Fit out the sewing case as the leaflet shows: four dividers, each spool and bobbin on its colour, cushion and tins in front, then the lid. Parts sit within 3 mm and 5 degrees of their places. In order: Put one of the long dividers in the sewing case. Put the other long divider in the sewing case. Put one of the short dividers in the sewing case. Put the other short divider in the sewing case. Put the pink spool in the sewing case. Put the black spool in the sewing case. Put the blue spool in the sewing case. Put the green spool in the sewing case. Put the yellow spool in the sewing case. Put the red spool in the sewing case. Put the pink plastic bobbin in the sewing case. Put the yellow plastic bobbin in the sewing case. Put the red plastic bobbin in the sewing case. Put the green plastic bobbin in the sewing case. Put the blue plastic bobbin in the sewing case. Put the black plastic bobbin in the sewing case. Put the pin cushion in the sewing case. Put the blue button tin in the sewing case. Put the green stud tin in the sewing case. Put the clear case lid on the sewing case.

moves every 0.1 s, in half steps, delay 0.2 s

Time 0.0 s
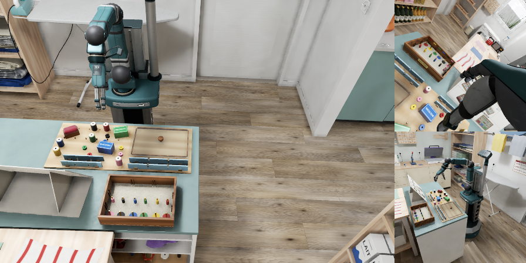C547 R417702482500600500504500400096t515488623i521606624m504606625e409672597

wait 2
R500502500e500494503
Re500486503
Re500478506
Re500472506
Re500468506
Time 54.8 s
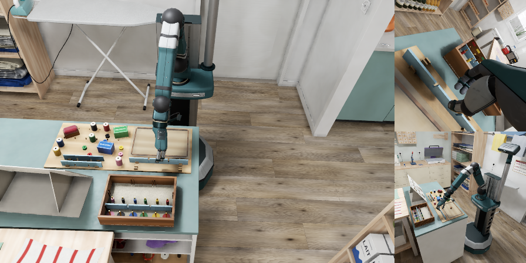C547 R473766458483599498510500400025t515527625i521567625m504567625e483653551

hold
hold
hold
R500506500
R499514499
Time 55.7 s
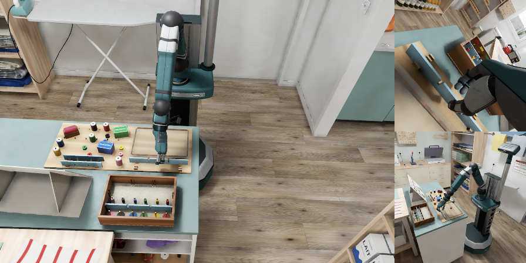C547 R472771458483599499510500400025t515527625i521567625m504567625e482655548

R500506500
R500502500
hold
hold
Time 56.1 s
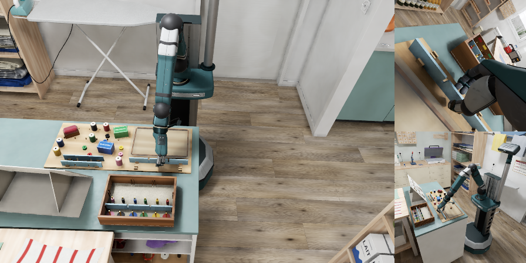C547 R472773458483599499510500400025t515527625i521567625m504567625e482656547

Rt501506500i500496500m500495500
hold
Ri500496500m500495500
Rt500505500i500495500m500495500
Rt500504500m500495500
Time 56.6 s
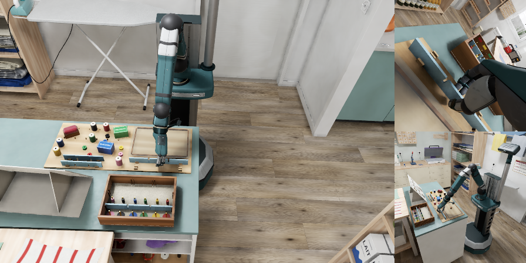C547 R473773458483599498510500400017t515532625i521564625m504563625e482656547

Rt500504500i500495500m500495500
Rt500505500i500495500m500495500
Rt500505500i500495500m500495500
Rt500503500i500495500m500495500
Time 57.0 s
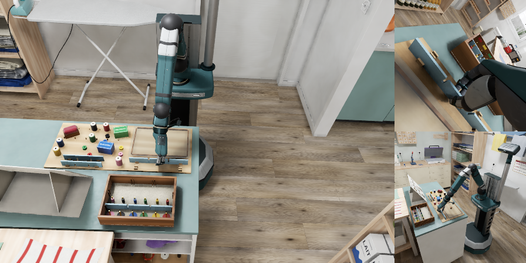C547 R473773458483599498510500400007t516536625i521559625m504557625e482656547

Ri500497500m500497500
Rt500508497i500496498m500498498
Rt501516494i499492496m501497497
Rt502520492i499489495m501495497
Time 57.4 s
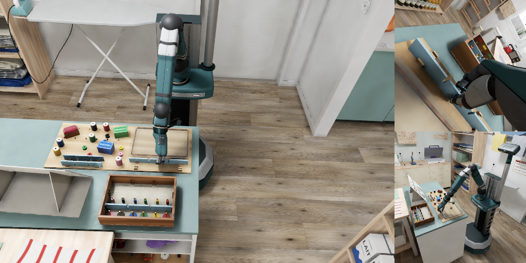C547 R473773458483599498510500400002t515537625i521555626m504553626e482656547

hold
Rm500494497
hold
hold
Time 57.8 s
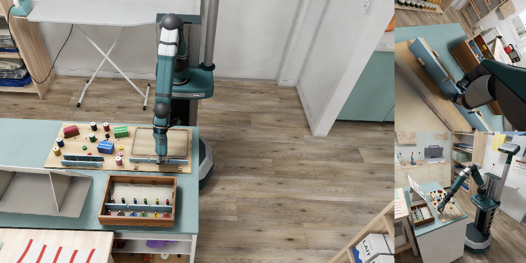C547 R472773458483599499510500400000t516540624i521555625m505554625e482656547

R500492500
R500482500
R500468500
R499456499
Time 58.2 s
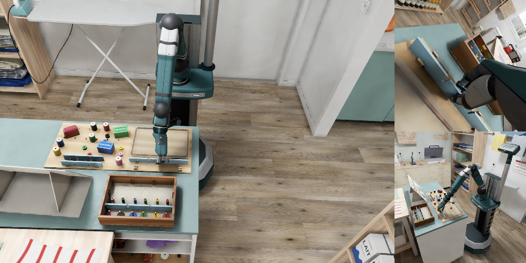C547 R472772458483599498510500400000t516540624i521555625m504554625e482655548

R499446499
R496440496
R493446482
R487458465500502500500
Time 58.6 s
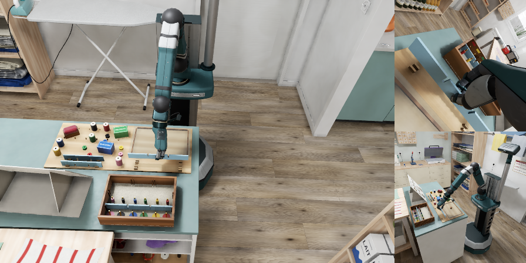C547 R472761458483599498510500400000t516540624i521555625m504554625e483652554

R483478449
R481492438500502500500
R479500431500502500500
R479500431500502500500
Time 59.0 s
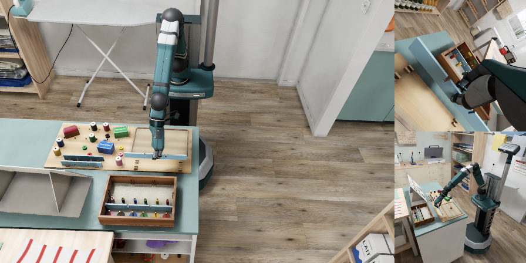C547 R469755448483599499508500400000t516540624i521555625m504554625e482654550

R479500431
R478500432497502500500
R478502432
R476502433500502500500
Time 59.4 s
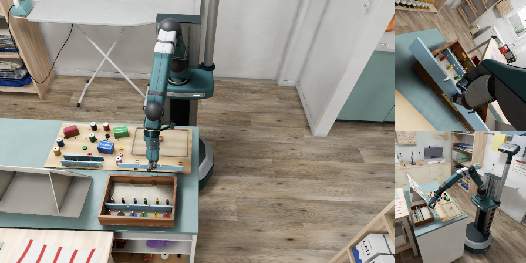C547 R465756434483599499507500400000t516540624i521555625m504554625e480661539

R476500436500502500500
R476498439
R479498448497502500500
R482500459
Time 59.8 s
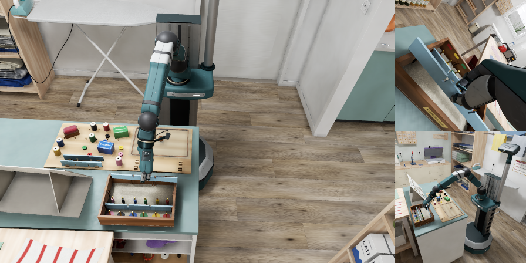C547 R460756420483599500505501400000t516540624i521555625m504554625e478670529

R490506476
R496508487
hold
hold
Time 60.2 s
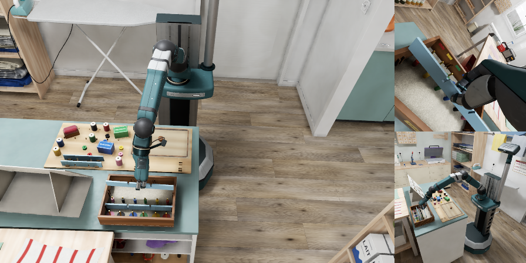C547 R458757414483599500505500400000t516540624i521555625m504554625e476675525

R500500500
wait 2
R506500500 B500500498
R508500500 B500500495
R511500497500498500500 B500500491
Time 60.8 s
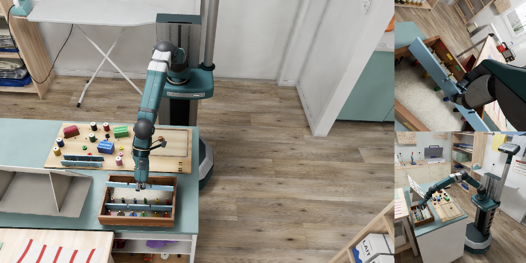C547 R458757414483599499505500400000t516540624i521555625m504554625e476675525

R514500497 B500500488
R520500497500496500500 B500500485
R527498496500496500500 B500500483
R534498495500494500500 B500500480
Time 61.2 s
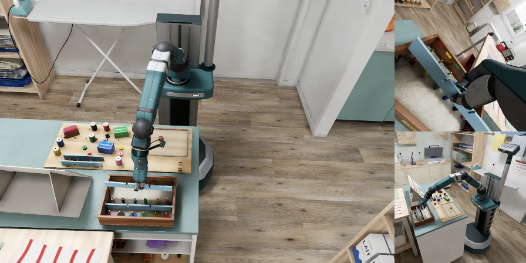C547 R456757414483599499503500400000t516540624i521555625m504554625e475675525

R541500493500494500500 B500500478
R548500492500492500500 B500500477
R554500492500492500500 B500500477
R558500490500492500500 B500500477
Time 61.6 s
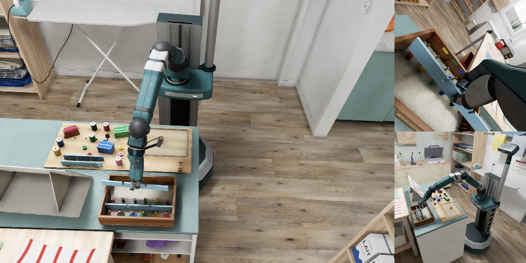C547 R452757415483599500502500400000t516540624i521555625m504554625e473675525

R558500490499492499500 B500500477
R559500489500492500500 B500500478
R558498490501490499500 B500500480
R557500489500492500500 B500500482
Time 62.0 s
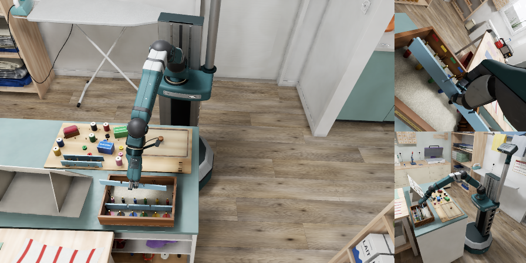C547 R451757415483599499501500400000t516540624i521555625m504554625e472674526

R552500490499492499500 B500500484
R548500492500492500500 B500500487
R541498493500494500500 B500500491
R535500493500494500500 B500500494
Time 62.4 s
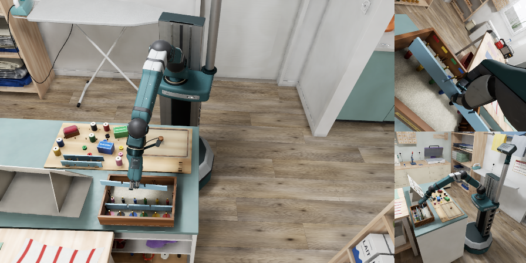C547 R452757415484599499502500400000t516540624i521555625m504554625e472675525

R528500495
R524500496500496500500
R520498497
R513498499
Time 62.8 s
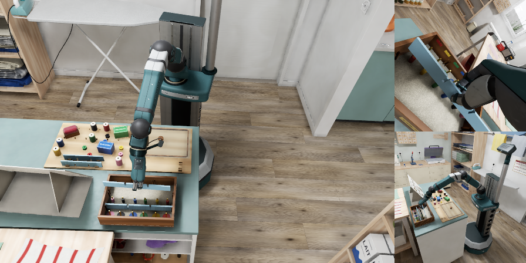C547 R456757414484599499504500400000t516540624i521555625m504554625e474675525

hold
hold
R503500500500500500500
R500500500
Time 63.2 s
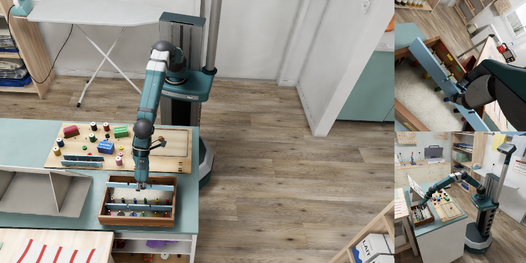C547 R458757414484599499506500400000t516540624i521555625m504554625e474675525

hold
hold
hold
R503500500 B500500499
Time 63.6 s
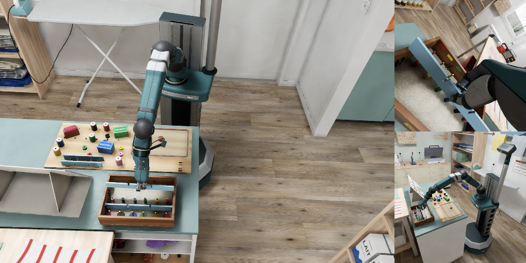C547 R458757414484599499506500400000t516540624i521555625m504554625e474675525

R507500499 B500500496
R511500497500498500500 B500500492
R514500497 B500500488
R520500497500496500500 B500500485
R527498496500496500500 B500500482
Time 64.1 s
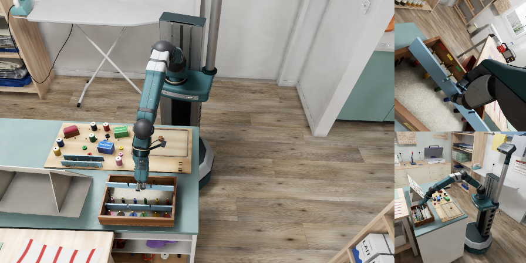C547 R457757414484599499505500400000t516540624i521555625m504554625e474675525

R534498495500494500500t501517493i499488495 B500500480
R540500495500494500500 B500500478
R547500493500494500500 B500500477
R551500492500492500500 B500500478
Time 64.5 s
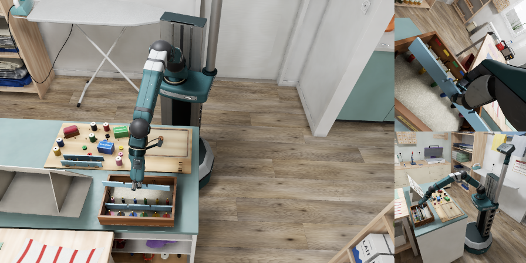C547 R453757414484599499503500400000t516540624i521555625m504554625e472675526

R554500492500492500500 B500500479
R555500490500492500500 B500500481
R552498490499492499500 B500500483
R550500490500492500500 B500500486
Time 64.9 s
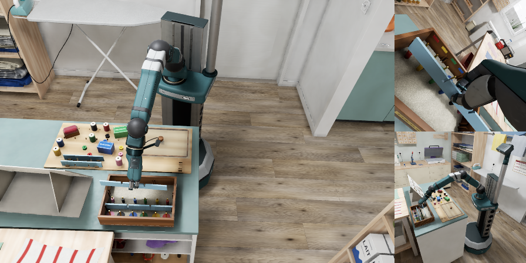C547 R451757415484599499503500400000t516540624i521555625m504554625e471675526

R544500493500494500500 B500500489
R537500495500494500500 B500500494
R530500496
R527500496500496500500
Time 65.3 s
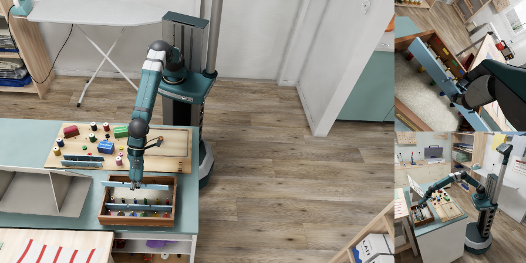C547 R454757414484599499504500400000t516540624i521555625m504554625e471675526

R520500497
R511498497
R504498499
R503500500500500500500
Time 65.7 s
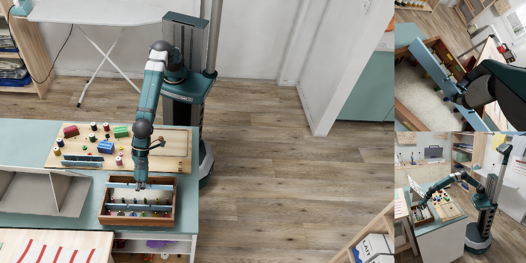C547 R458757414484599499506500400000t516540624i521555625m504554625e473675526

hold
hold
hold
R503500500
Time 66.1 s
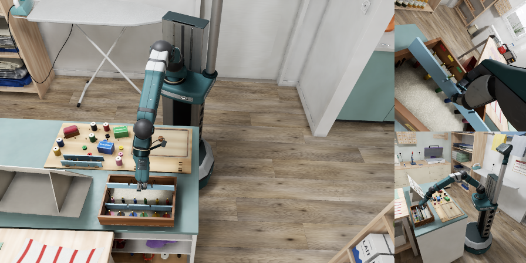C547 R459757414484599498506499400000t516540624i521555625m504554625e473675525

R506500500 B500500497
R510500499500498500500 B500500494
R511500497 B500500489
R517500497500498500500 B500500485
R523500497500496500500 B500500482
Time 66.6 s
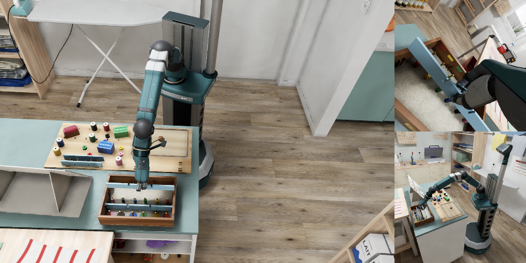C547 R458757414484599499506499400000t516540624i521555625m504554625e472675526

R533498496500494500500 B500500480
R541498493500494500500 B500500479
R547500493500494500500 B500500478
R551500492500492500500 B500500478
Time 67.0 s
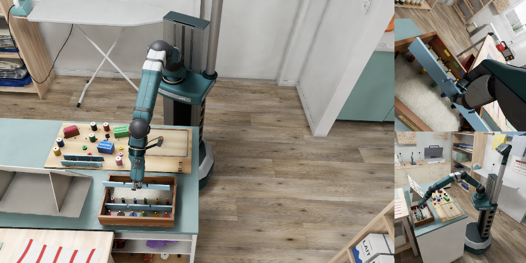C547 R453757415484599499504499400000t516540624i521555625m504554625e470675526

R552500490500492500500 B500500478
R555500490500492500500 B500500479
R554500492500492500500 B500500482
R551500492500492500500 B500500485
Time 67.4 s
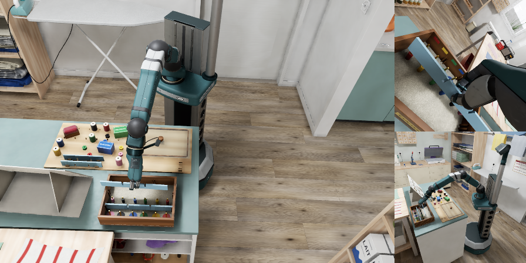C547 R452757415485599499503499400000t516540624i521555625m504554625e469675526

R547500493500494500500 B500500488
R541500493500494500500 B500500491
R534498495500496500500
R527500496500496500500
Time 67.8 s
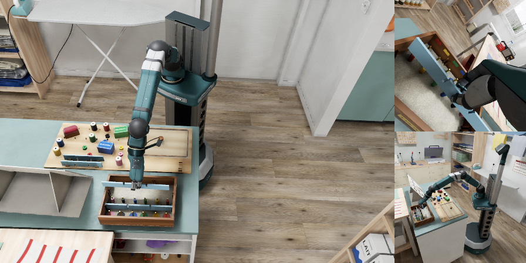C547 R454757414485599499505499400000t516540624i521555625m504554625e470675526

R523500497
R517500497500498500500
hold
hold
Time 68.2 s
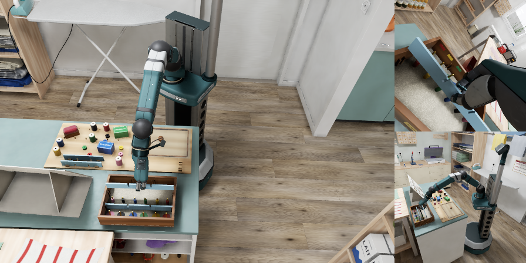C547 R459757414485599498507499400000t516540624i521555625m504554625e471675526

hold
R503500500500500500500
R506500500 B500500497
R510500499500498500500 B500500493
R510498499 B500500489
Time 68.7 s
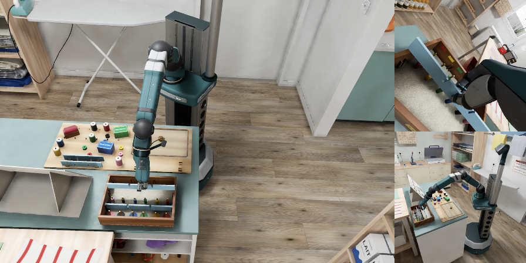C547 R460757414485599498507499400000t516540624i521555625m504554625e472675526

R516500499500498500500 B500500486
R524500496500496500500 B500500483
R531500495500494500500 B500500480
R538498493500494500500 B500500479
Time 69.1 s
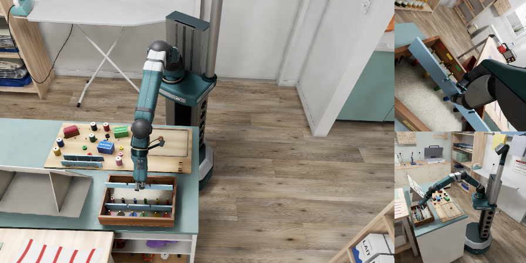C547 R456757414485599499505499400000t516540624i521555625m504554625e470676526

R544498493500494500500 B500500478
R551500492500492500500 B500500477
R554500492500492500500 B500500477
R554500492500492500500 B500500479
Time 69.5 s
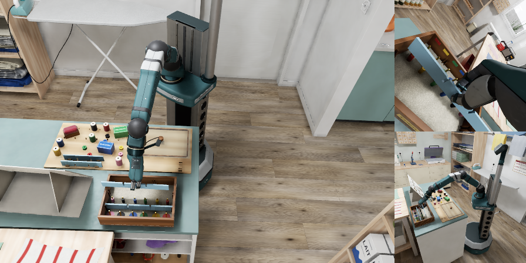C547 R453757415485599499504499400000t516540624i521555625m504554625e468676527

R554500492499492499500 B500500482
R554500492500492500500 B500500484
R548500492500492500500 B500500487
R541498493500494500500 B500500491
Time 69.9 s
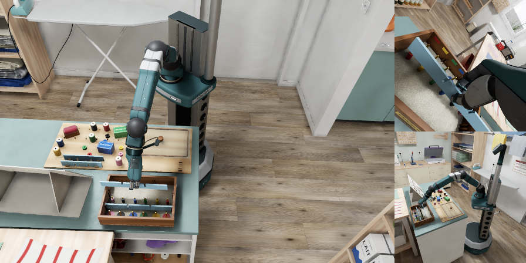C547 R452757415485599499504499400000t516540624i521555625m504554625e468676527

R534498495499496499500 B500500495
R530498496500496500500
R523500497
R517500497500498500500
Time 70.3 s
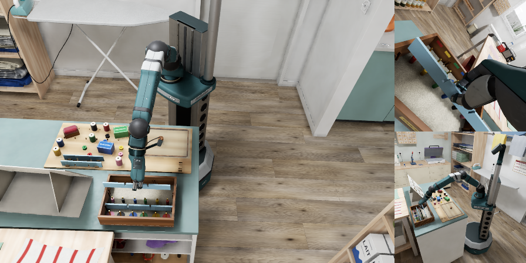C547 R456757414485599498506499400000t516540624i521555625m504554625e469676527

R511500497
hold
R501500501500500500500
hold
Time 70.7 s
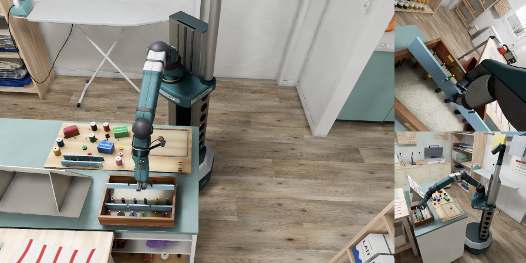C547 R459757414486599498507499400000t516540624i521555625m504554625e470677526

hold
hold
R499502501497500500500
R497502503494500503500
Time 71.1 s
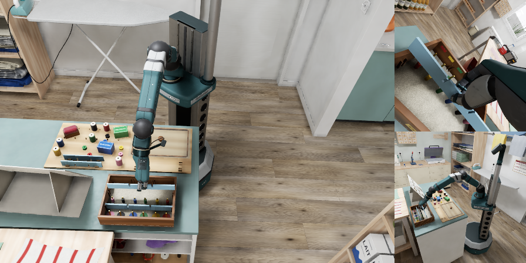C547 R459757414486599498508499400000t516540624i521555625m504554625e470676527

R496504504491498503500
R493506504491498503500
R493508504493500501500
R496506504494500503500
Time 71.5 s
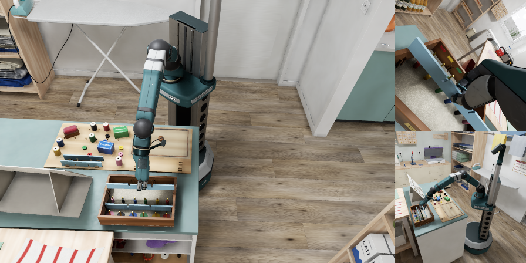C547 R458758414484598493508494401000t516540624i521555625m504554625e470675528

hold
hold
R500500500500500500500t501516494
hold
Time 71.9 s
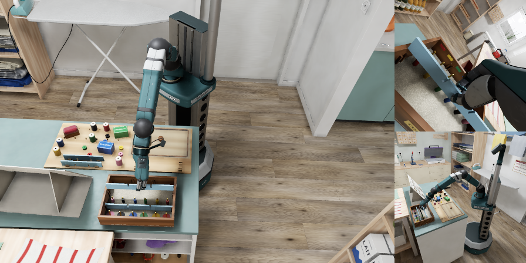C547 R458759415483598490509492401000t516540624i521555625m504554625e470674529

hold
R500502500
R501506501499502499500
R500508503
R499508501
R499506501
